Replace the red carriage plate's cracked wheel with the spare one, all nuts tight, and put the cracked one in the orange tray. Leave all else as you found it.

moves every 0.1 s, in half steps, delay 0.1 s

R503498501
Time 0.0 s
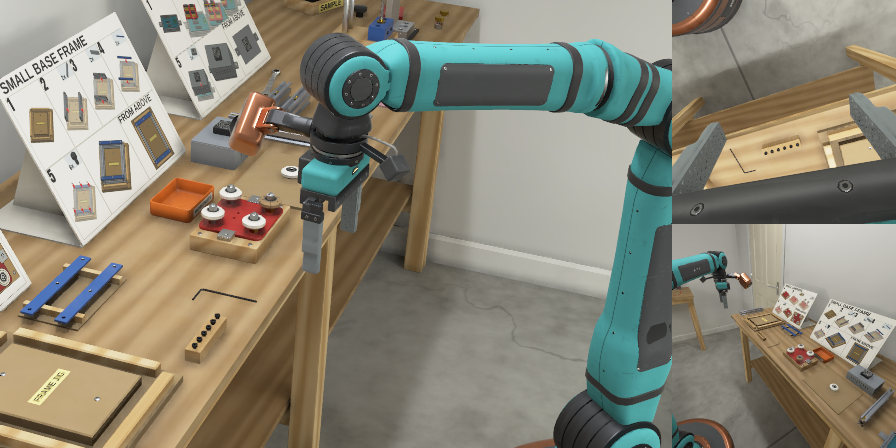C528 R511677561500600500462500408110

E508509
E527533
E555567
E584601
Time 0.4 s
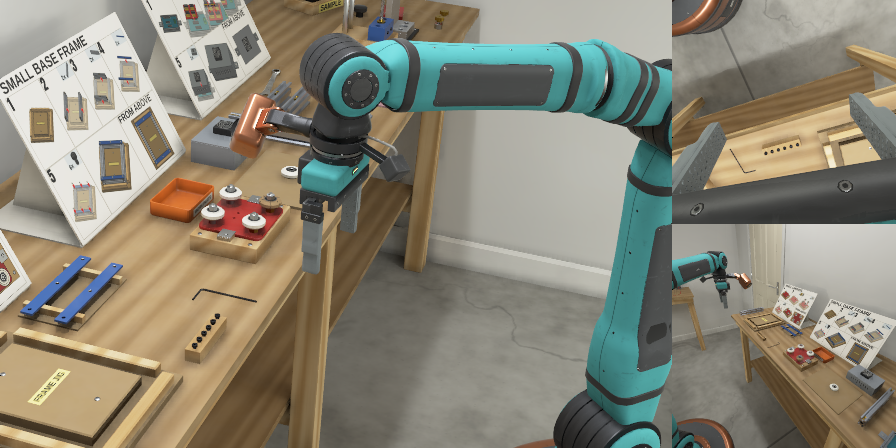C528 R511677561500600500462500408110

E606627
E616639
E613636
E598618
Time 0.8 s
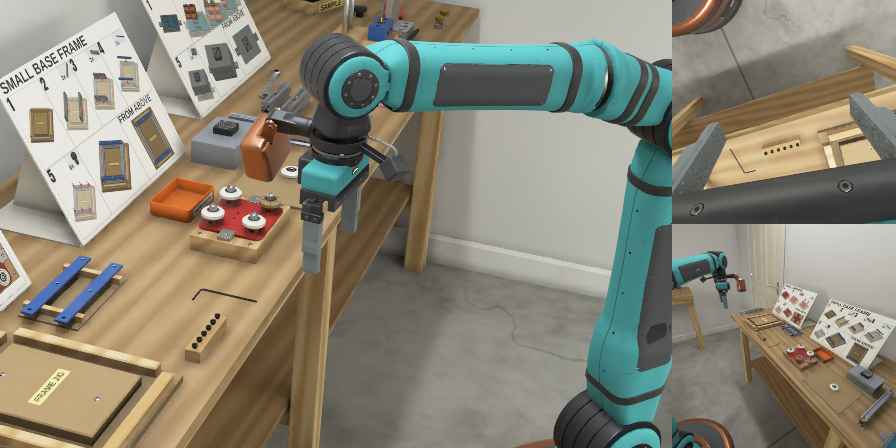C528 R511677561500600500462500408110

E572587
hold
hold
hold
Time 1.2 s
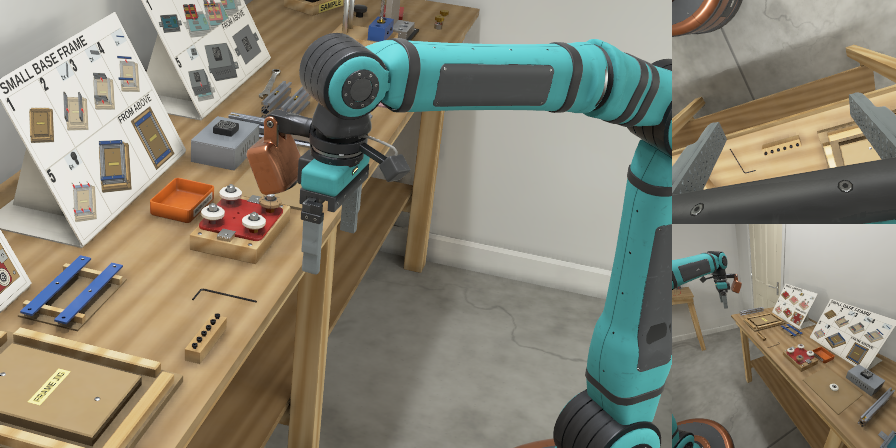C528 R511677561500600500462500408110

hold
hold
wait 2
R500502522500506500460
R494506544500514500460
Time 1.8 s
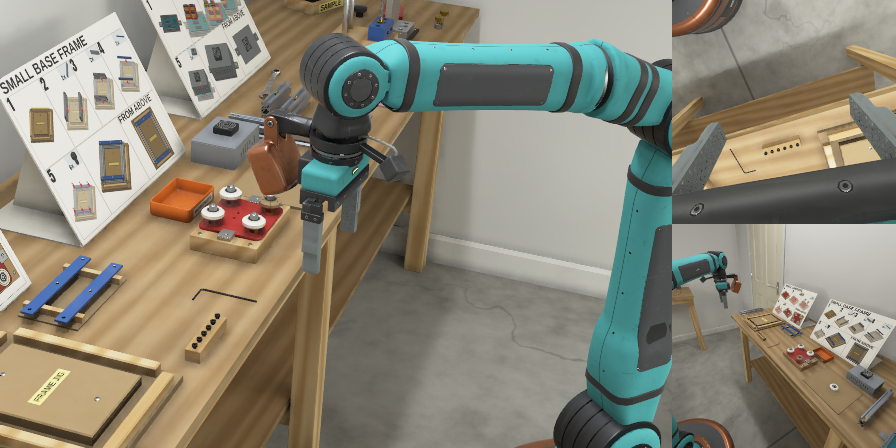C528 R511677561500600500462500408110

R489514576500524500460
R482518602500534500460
R478524624501546502461
R475528639501554502500
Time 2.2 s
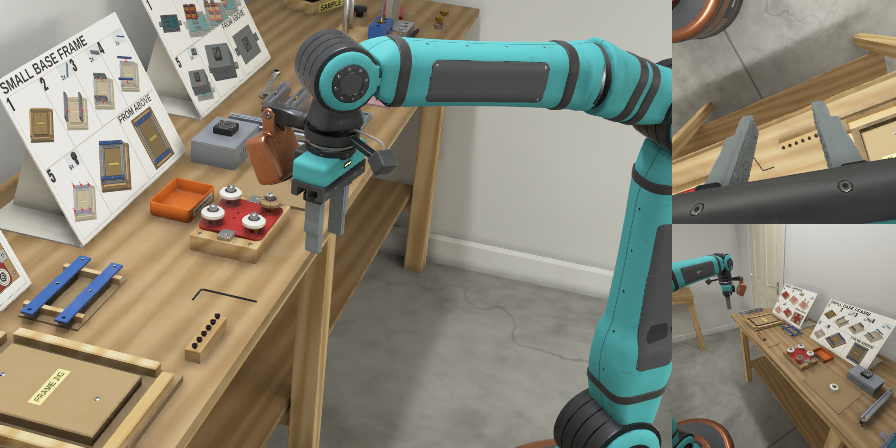C528 R509679570500600500453500412049

R475530645501562502500
R474530648500568500500
R473530650500572500500
R474530650501576501500
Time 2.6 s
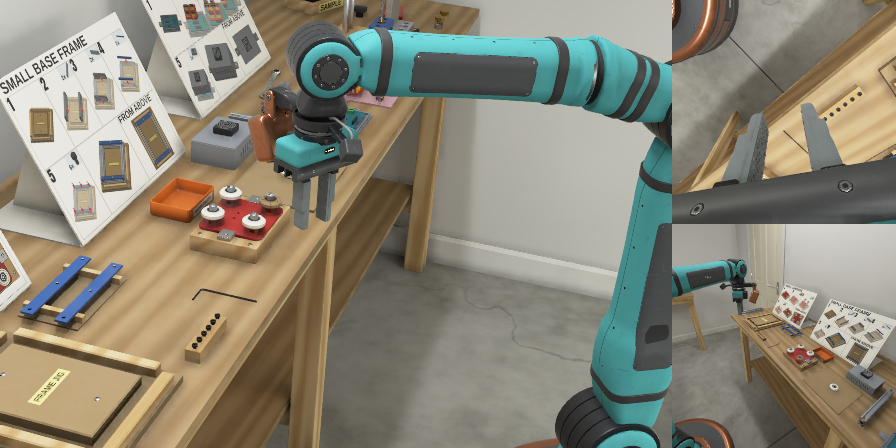C528 R504684594500600499425500434031

R475530651503578500500
R472530651503580499500
R474530650503580499500
R471532650502582501500
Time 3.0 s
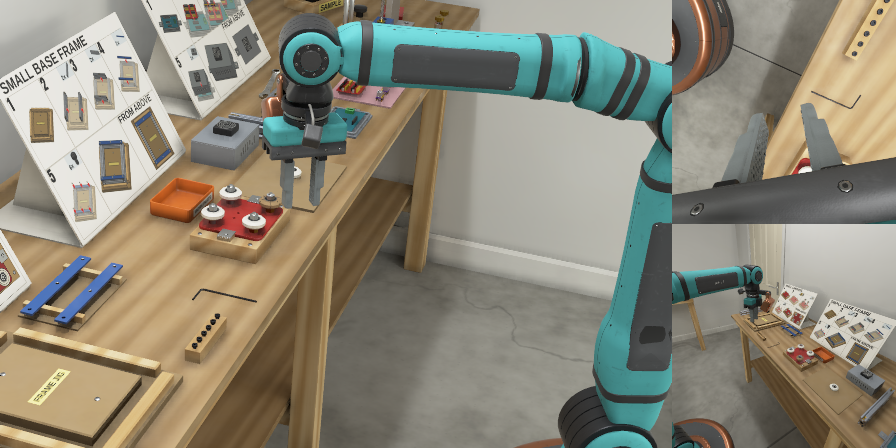C528 R499689617500600499405500470031

R474530650502580501500
R472532652502580500500
R473532651502578500500
R472532650502576500500
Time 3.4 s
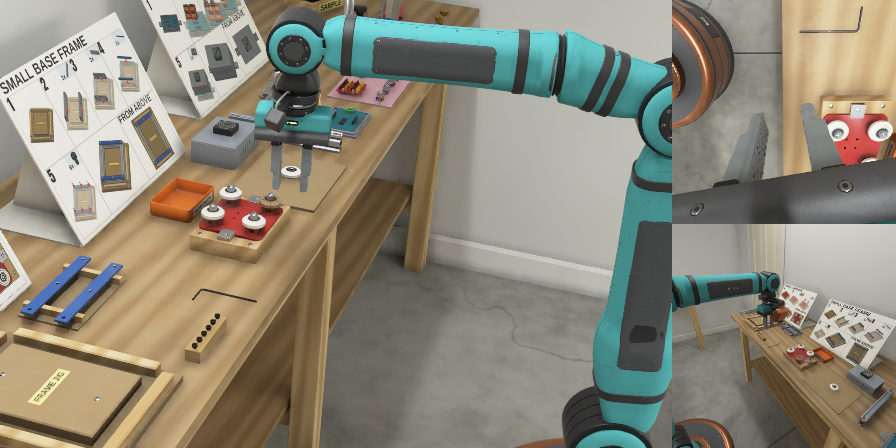C528 R495694637500600499400500507031

R471530649502574500500
R471532649502570499500
R472536648502564499500
R474546643503558501500
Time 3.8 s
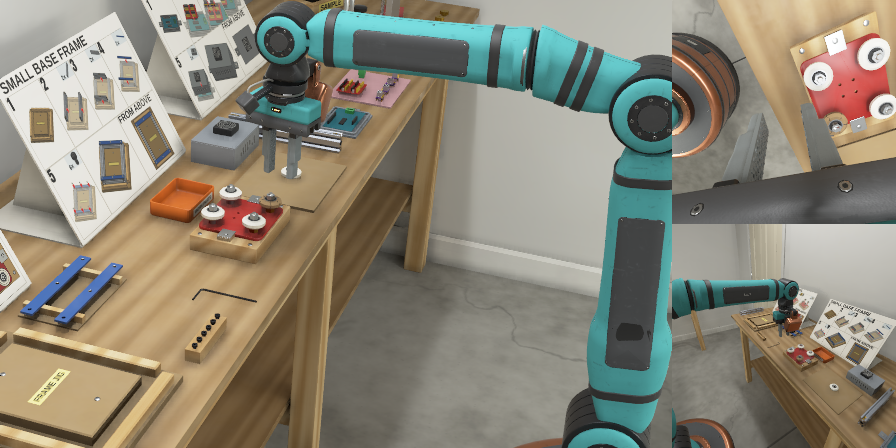C528 R490700662500600499413501549031

R478560624503548501500
R482576597503538500500
R489578564503524500500
R493570537
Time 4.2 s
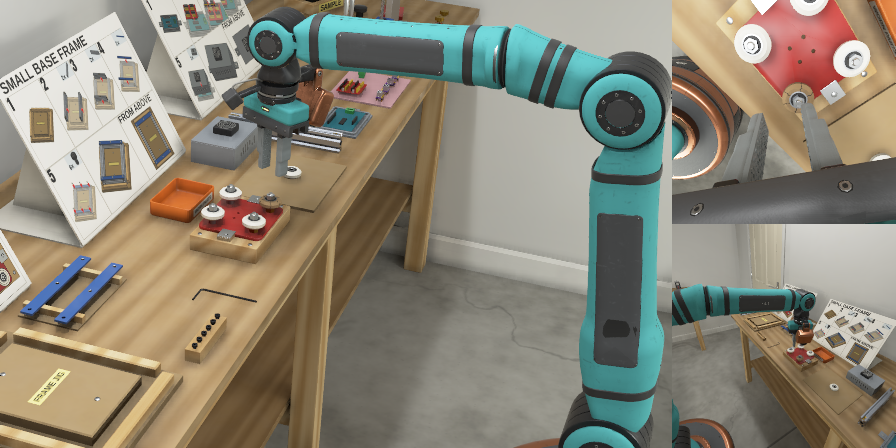C528 R487709681500600499428500569031

R498544516
R500524506
hold
R501502499500500500500
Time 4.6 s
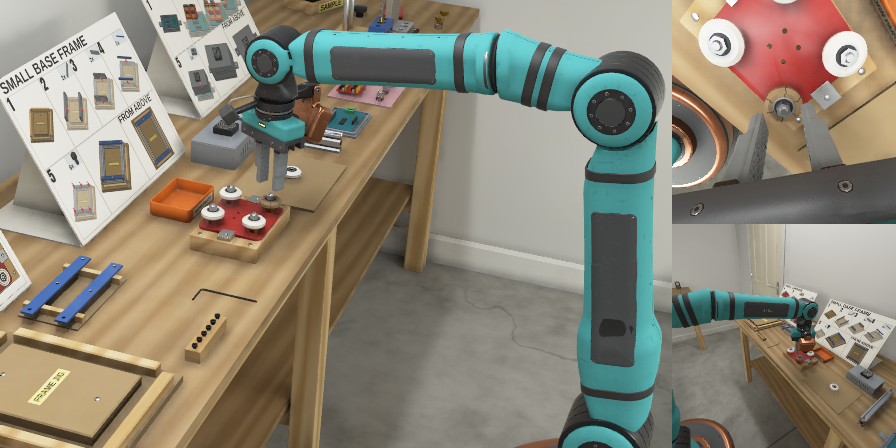C528 R486717684500600500430500572031

R501498499
hold
R503500500
R504510501500502500500
R507524501
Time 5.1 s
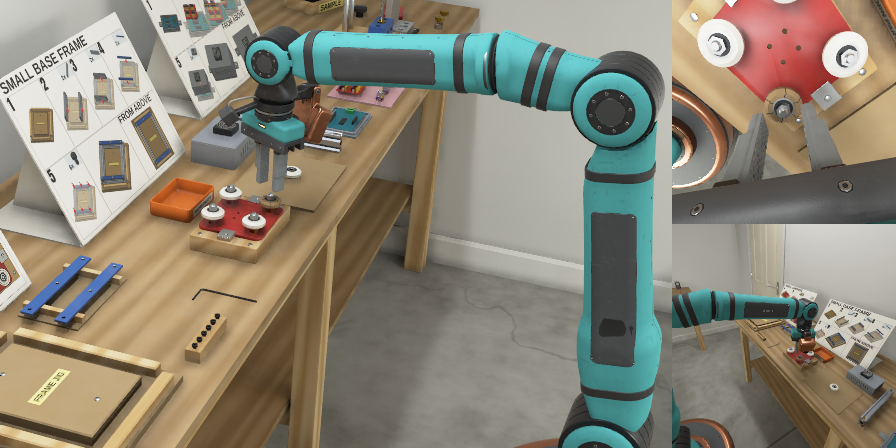C528 R486717684500600500430500572031

R506530500
R503530500
R503520500
hold
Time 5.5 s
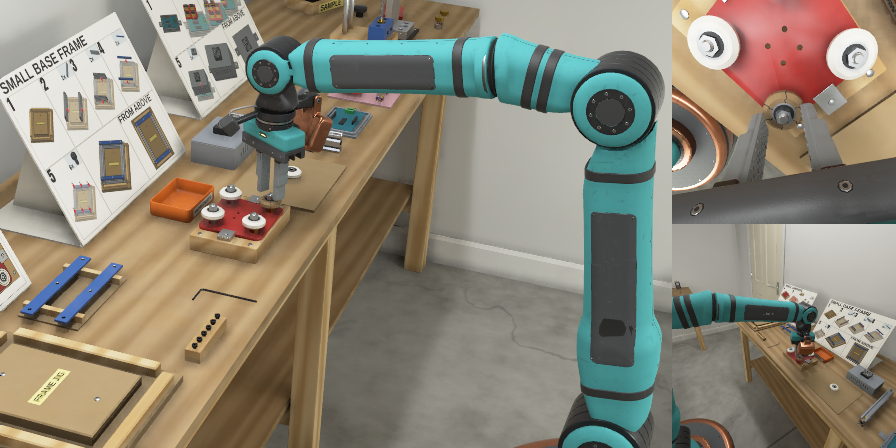C528 R486722684500600500431500572031

hold
hold
R501498499500500500469
hold
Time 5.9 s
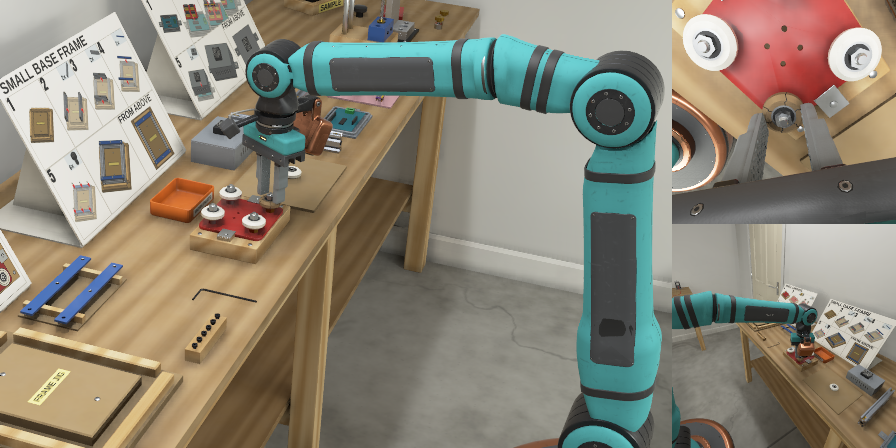C528 R486723684500600500431500572031

hold
hold
R501498499500492500500
R501498499500454500500
R501498499500416500500
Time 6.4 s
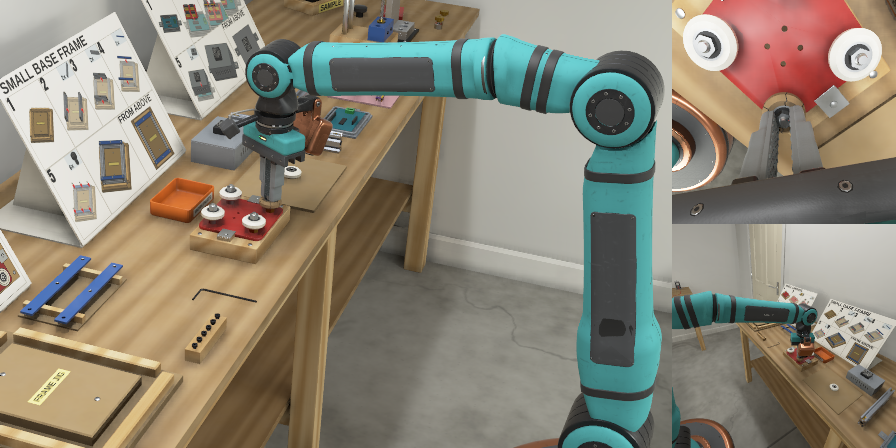C528 R486723684500600500431500572012

R501498499500416500500
hold
R502498499500474500500
hold
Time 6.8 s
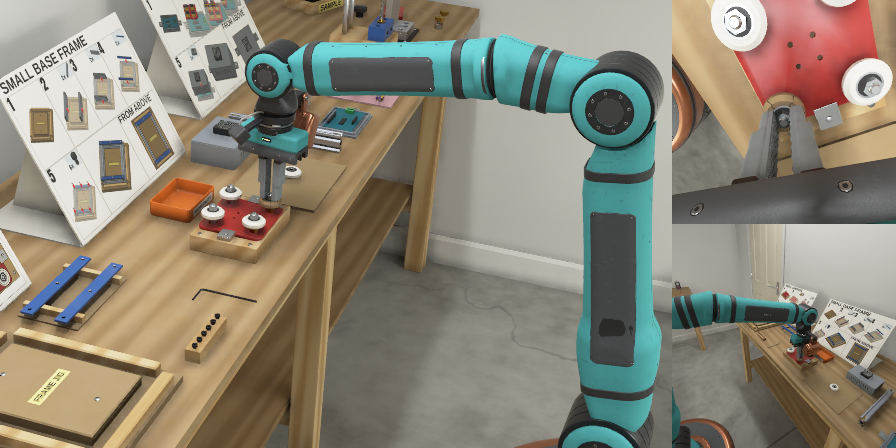C528 R486723684500600500409500542012

hold
hold
R502498499500452500500
R502498499500406500500
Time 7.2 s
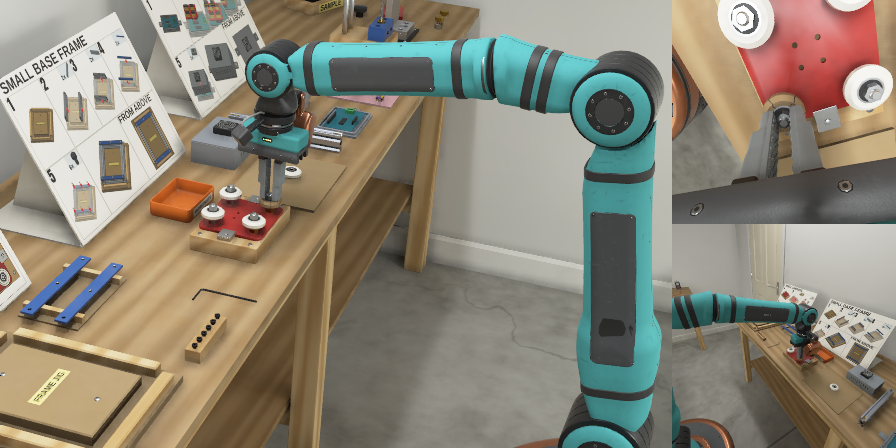C528 R486723684500600500408500539012

R502498499500366500500
R502498500500352500500
R502498500500346500500
R502498498500344500500
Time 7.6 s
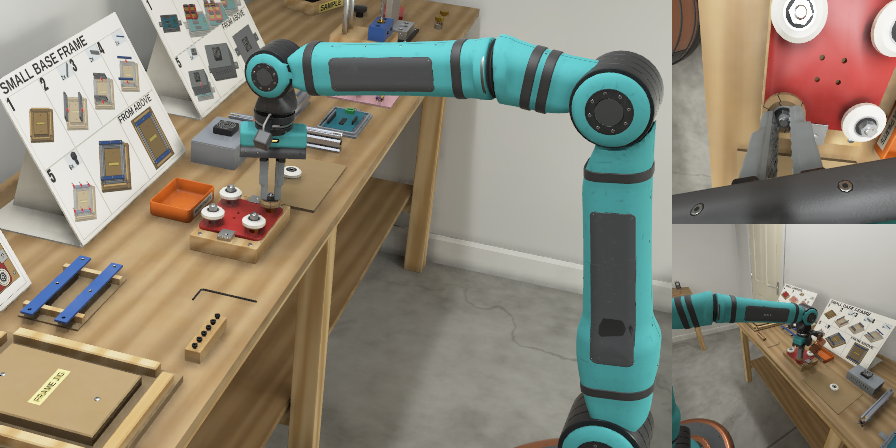C528 R486723684500600500401500483012

R503498499499344502500
R503498499499344502500
R501498499499344501500
R502498499500344500500
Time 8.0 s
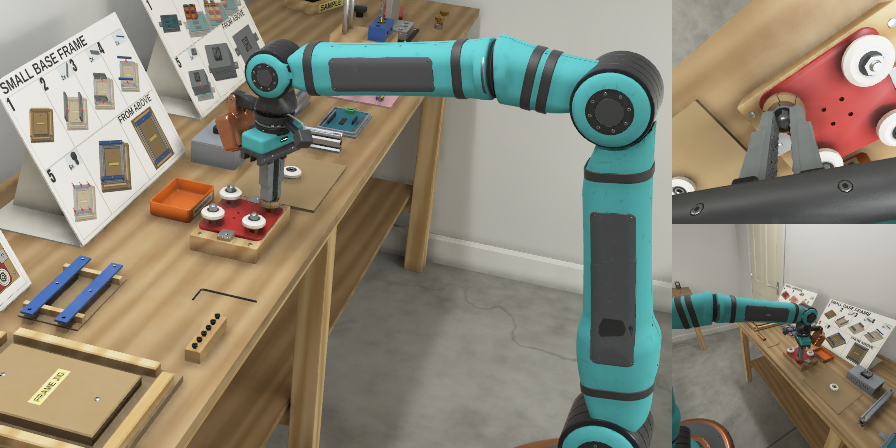C528 R486723684500600500438500422012

R502498499500344500500
R502498500500344500500
R502498500498342500500
R502498501500342500500
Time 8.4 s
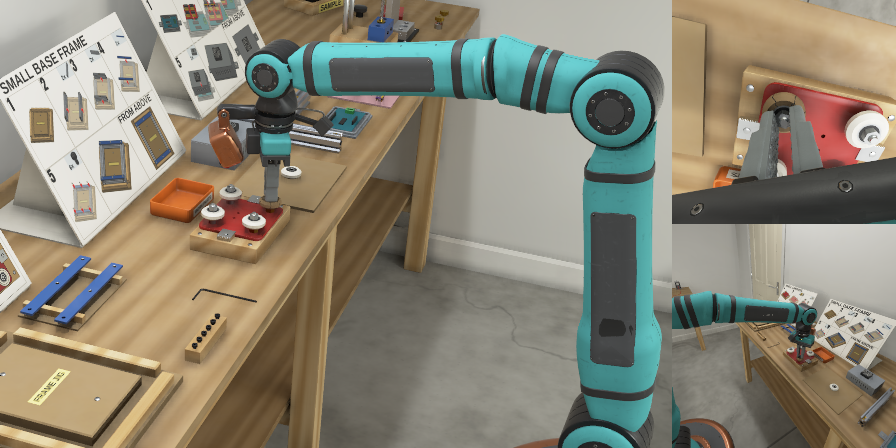C528 R486723684500600500516500401012

R502498501500342500500
R503498500500344500500
R503498500500344500500
R502498499500344500500
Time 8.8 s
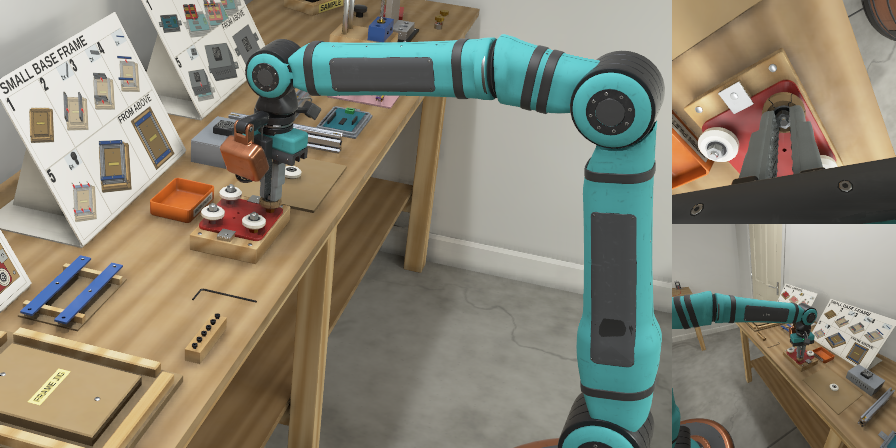C528 R486722684500600500589500455012

R502498499500344500500
R502498500500348500500
R502498500500368500500
R502498501500396500500
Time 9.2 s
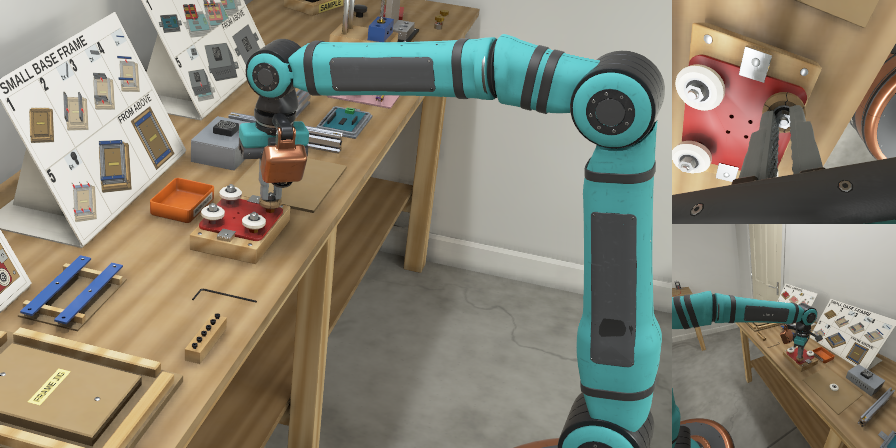C528 R486722684500600500593500536012

R502498501501434498500
hold
hold
hold
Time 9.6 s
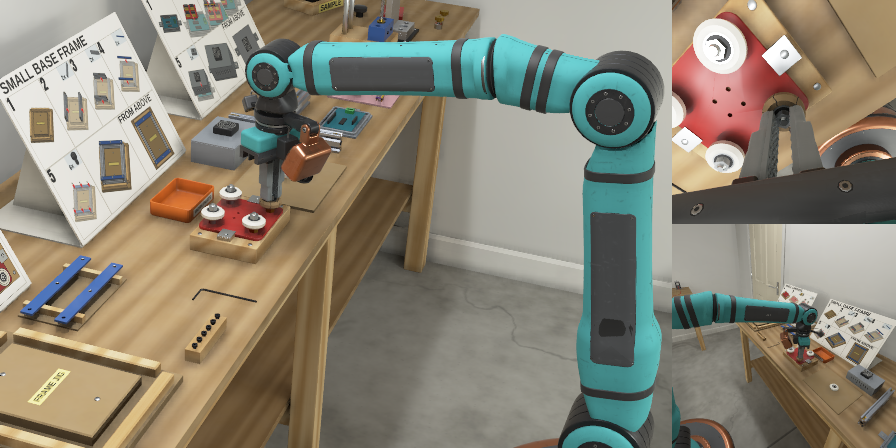C528 R486722684500600500568500573012

hold
hold
R500500500501500501515
R500500500501500501510
